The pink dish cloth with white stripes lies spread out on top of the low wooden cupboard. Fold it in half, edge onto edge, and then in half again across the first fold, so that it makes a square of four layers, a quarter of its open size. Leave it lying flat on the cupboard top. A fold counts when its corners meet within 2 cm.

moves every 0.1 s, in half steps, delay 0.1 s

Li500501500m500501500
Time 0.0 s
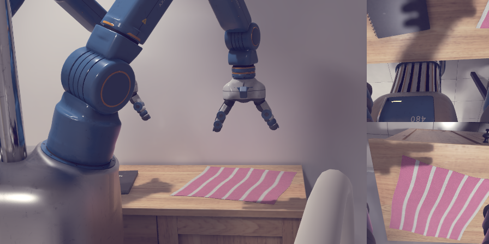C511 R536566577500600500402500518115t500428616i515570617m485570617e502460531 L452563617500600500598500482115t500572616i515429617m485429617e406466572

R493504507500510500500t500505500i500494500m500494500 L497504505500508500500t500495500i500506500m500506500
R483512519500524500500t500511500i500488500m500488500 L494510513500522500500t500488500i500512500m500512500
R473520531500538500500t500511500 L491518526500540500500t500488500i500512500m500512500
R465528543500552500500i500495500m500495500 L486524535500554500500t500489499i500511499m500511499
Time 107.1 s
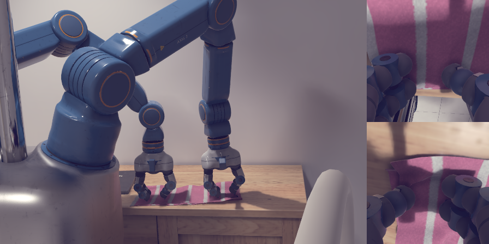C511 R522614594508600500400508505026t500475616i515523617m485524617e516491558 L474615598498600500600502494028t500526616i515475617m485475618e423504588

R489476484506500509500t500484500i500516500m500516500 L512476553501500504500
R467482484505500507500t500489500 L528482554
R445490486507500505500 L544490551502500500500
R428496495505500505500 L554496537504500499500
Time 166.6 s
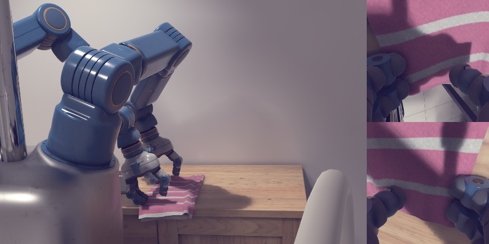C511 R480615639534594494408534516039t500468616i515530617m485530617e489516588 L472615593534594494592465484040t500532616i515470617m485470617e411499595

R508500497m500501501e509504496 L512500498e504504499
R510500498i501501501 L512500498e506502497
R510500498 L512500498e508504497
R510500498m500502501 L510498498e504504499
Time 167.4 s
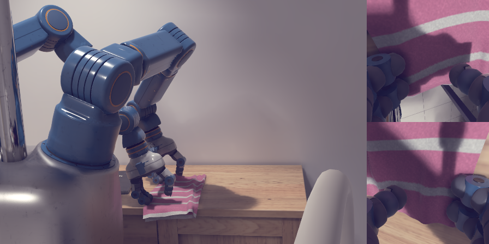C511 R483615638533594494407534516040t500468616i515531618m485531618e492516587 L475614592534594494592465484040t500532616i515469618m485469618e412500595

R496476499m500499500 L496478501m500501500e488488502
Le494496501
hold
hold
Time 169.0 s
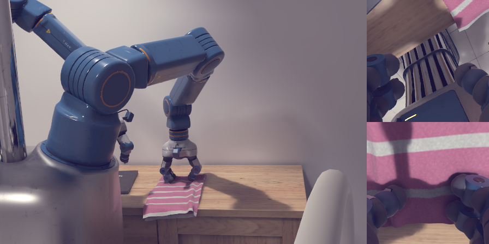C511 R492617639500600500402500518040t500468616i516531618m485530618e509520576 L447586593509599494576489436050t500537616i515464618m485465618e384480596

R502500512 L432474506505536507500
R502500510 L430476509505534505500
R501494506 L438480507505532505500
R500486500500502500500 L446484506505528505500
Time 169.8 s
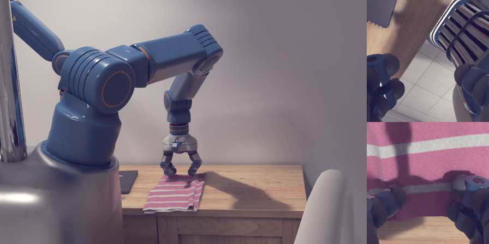C511 R492612640500600500403500525039t500468616i515531618m485530618e508517576 L422578596500600500542500409050t500537616i515464618m485465618e364471590

R496466458502536502500 L502500500500500500500
R494482456503538504500
R494490454503538504500
R494492454503536504500
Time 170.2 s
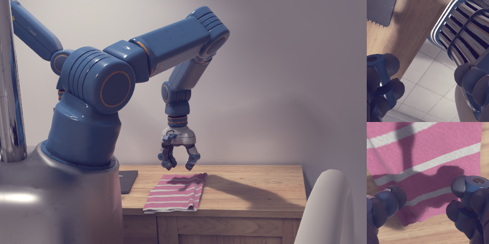C511 R491605631499600502413498550039t500468616i515531618m485530618e512506570 L421578596500600500541500409050t500537616i515464618m485465618e364471590

R493492452503536506500
R493494450503538506500
R493496450505538503500
R493496450505536503500e505468475
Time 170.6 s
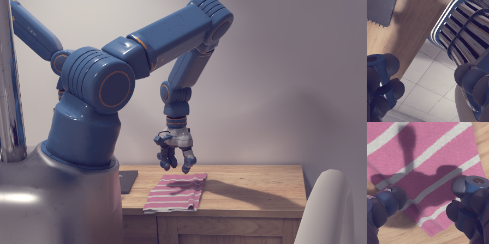C511 R490604621497600505431494572039t500468616i515531618m485530618e514498564 L421578596500600500542500409050t500537616i515464618m485465618e364471590

R493496450503536506500
R493498448503538506500
R493500448505536503500
R493502448508536501500
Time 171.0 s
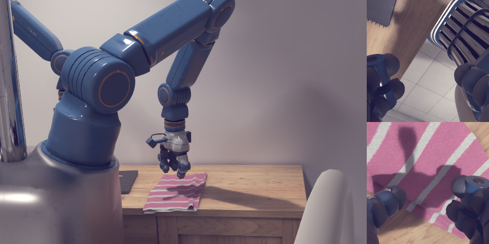C511 R489603610496599509454490588039t500468616i515531618m485530618e514491559 L422578596500600500542500409050t500537616i515464618m485465618e364471590

R492504447509538502500
R490508445509536502500e503488485
R491512443509536502500e524508475 L500498498
R491516443509538502500
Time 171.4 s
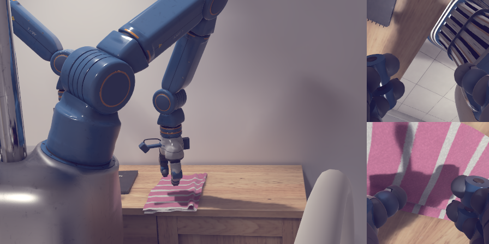C511 R487604598498599516480484597039t500468616i515531618m485530618e513485557 L421578596500600500542500409050t500537616i515464618m485465618e364471590

R490518445508538501500
R490522447510536500500t500499500i500501500m500501500 L500500500
R491530451516526499500
R492538457520518498500
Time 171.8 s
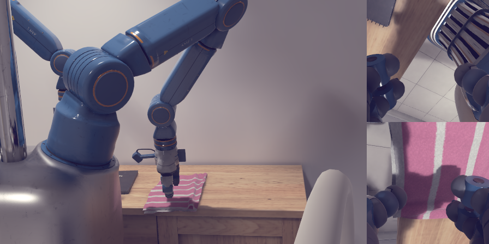C511 R485608585503597523507477597040t500468616i515531618m485530618e522493550 L421577596500600500542500409050t500537616i515464618m485465618e364471590

R494538467520512498500
R496530476516508499500
R496516489
hold
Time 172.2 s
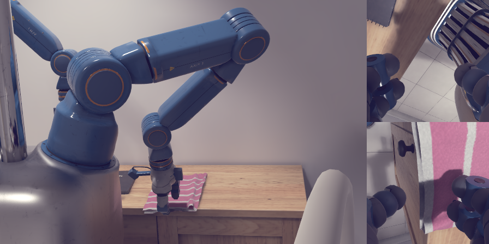C511 R483616578507593535517464592041t500467616i515532618m485531618e532511542 L421577596500600500542500409050t500537616i515464618m485465618e364471590

R500500500
hold
R502500500502500500500t500499500m500501500
R503504504508498499500
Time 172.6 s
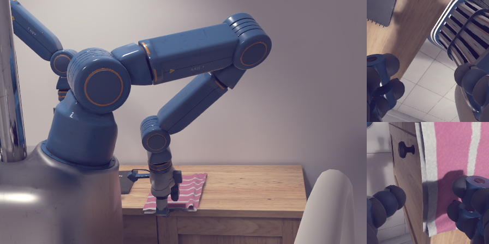C511 R483617577507593536517463591041t500467616i515532618m485531618e532513541 L421577596500600500542500409050t500537616i515464618m485465618e364471590

R501510506514496497500e523550457
R499514506518496497500e536608398 Le502500500
R498512509518498499500e526666334
R506506509514502497500e497678316
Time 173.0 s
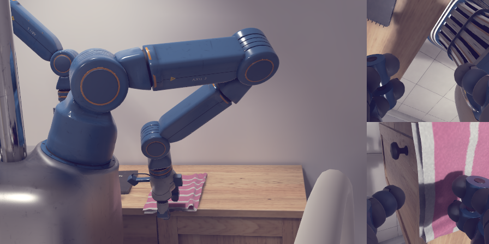C511 R483619579507589544514455588042t500467616i515532618m485532618e537525530 L421578596500600500542500409050t500537616i515464618m485465618e364471590

R509500504508502497500e473632365
Re469584418
R500500502502500500500e469566443
Re464564448
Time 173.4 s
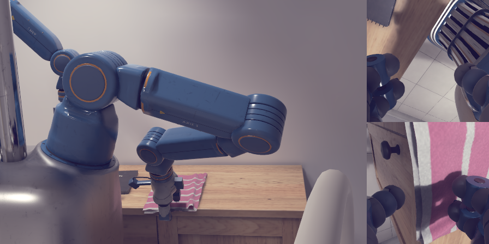C511 R484619580509586550514450585043t500466616i515532618m485532618e534554501 L421577596500600500542500409050t500537616i515464618m485465618e364471590

Ri500499500m500499500e458564451
R492502501504498501500t500501500i500498500m500498500e424596431
R496506509512498500500t500504499i500496499m500496499e361638408
R506500513514502497500t500502500i500499500m500499500e348628424
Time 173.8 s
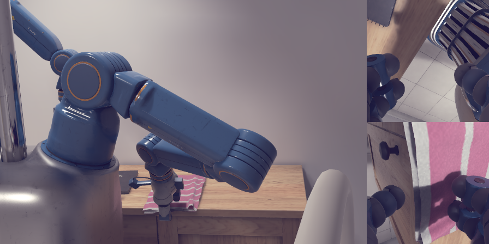C511 R483620580508586551514449585042t500467616i515531618m485531618e523570488 L421577596500600500542500409050t500537616i515464618m485465618e364471590

R508496513509502496500t500503499i500497499m500497499e388580464
R504496509t500501501i500497500m500497500e451534497
R499494508496500499500t500504501i500495500m500495500e502508520
R499490504490500502500e529496533
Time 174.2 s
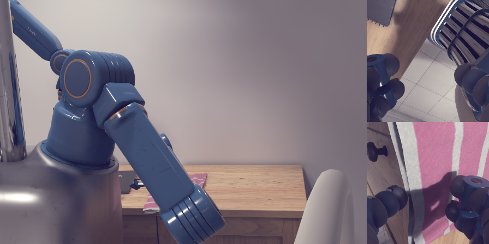C511 R484620582509582557514443581037t500469615i515529617m485529617e499589478 L421577596500600500542500409050t500537616i515464618m485465618e364471590

R500486502488500502500t500505500i500495500m500495500e535490536
R500486502488500502500t500506500i500495500m500495500e535488536
R499486504490500502500t500506500i500495500m500495500e533486537
R501490504494500501500t500503500i500499500m500499500e525490526
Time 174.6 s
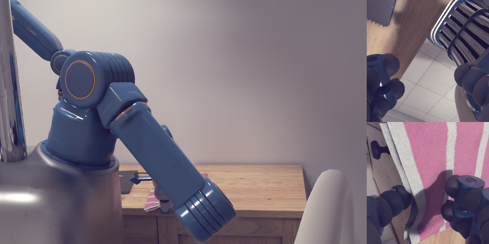C511 R485618583509586551514449585029t500473616i515524617m485525617e506588486 L421577596500600500542500409050t500537616i515464618m485465618e364471590

R500494502t500504498i500497499m500497499e510496512
Rt500502500i500498500m500498500
Rt500504499i500497499m500497499
Rt500506497i500495498m500495498
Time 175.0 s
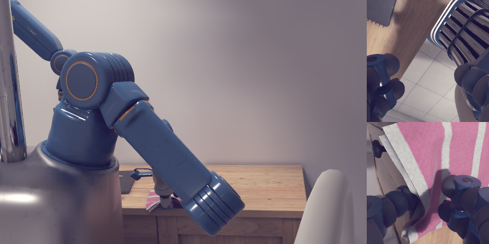C511 R485616584508588547515452586020t500478615i515521617m485521617e509587489 L421577596500600500542500409050t500537616i515464618m485465618e364471590

Rt500500501i500500501m500499500
Rt500499501i500500501
hold
hold
hold
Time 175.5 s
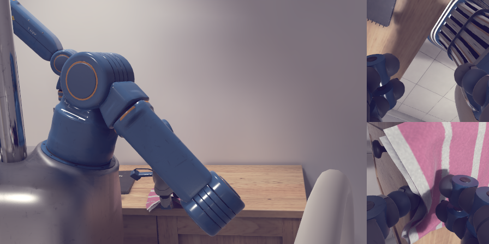C511 R485616584508588547515452586017t500480616i515519618m485519617e509587489 L421577596500600500542500409050t500537616i515464618m485465618e364471590

R500498502t500503500i500497500m500498500e509492504
R499496504502498500500t500502499i500498499m500499500e518486507
R499496506504498499500t500505498i500495498m500496499e517484505
R501496504506500499500t500504500i500495500m500496500e513484502
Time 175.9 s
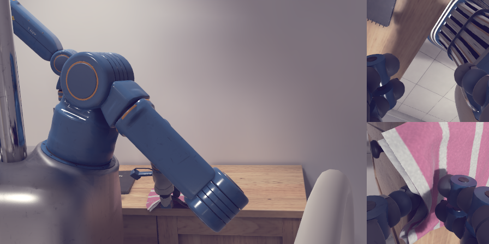C511 R485615585508587548514451586014t500481616i515518617m485518617e511585490 L421578596500600500542500409050t500537616i515464618m485465618e364471590

R501494504506500499500t500504500m500496500e512486498
R500496502508500499500t500503501i500496502m500496501e511486494
R500498502t500504500i500494502m500494503e513484494
R500498502504500499500t500504500i500493501e512486498
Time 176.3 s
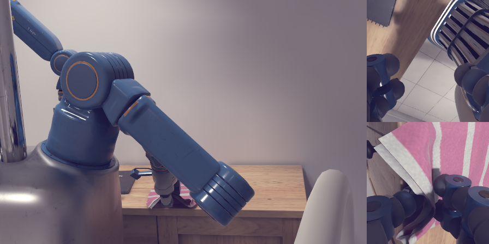C511 R485615585509585552513447584007t500485616i515514618m485515618e514582489 L421578596500600500542500409050t500537616i515464618m485465618e364471590

Rt500505500i500493500m500492500e508492501
Rt500505500
Rt500505500i500495498m500494498
Rt500505500
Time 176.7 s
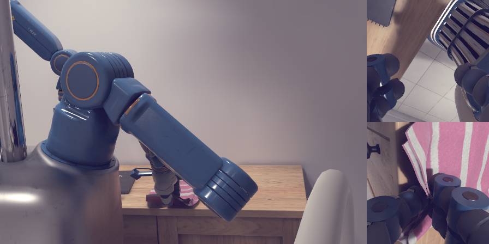C511 R485614586509584553513446583000t500489616i515509620m485509620e516580489 L421577596500600500542500409050t500537616i515464618m485465618e364471590

Rt500506500
Rt500501499i500501500
Rm500496498
Rt500505497i499499499m500498499
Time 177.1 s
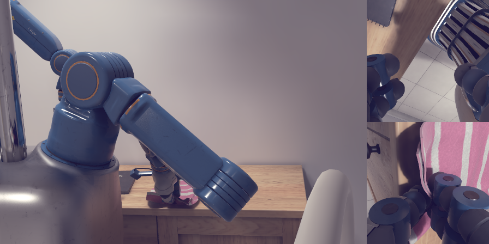C511 R485614586509584553513446583000t500491618i516509620m484509620e516580489 L421577596500600500542500409050t500537616i515464618m485465618e364471590

Rt500510495i499495498m500495498
Rt500514492i499491496m501492496
Rt500514491i499490495m501490495
hold
